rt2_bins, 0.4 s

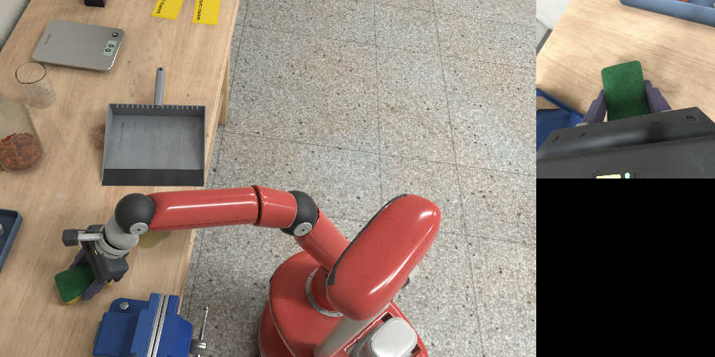R 353 582 901, 9 64 -77, 99 -15 0, 61. Camera -80 560 1857, 35 -40 -85, -63 -77 10

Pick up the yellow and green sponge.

0 128 128 128 128 128 128 160
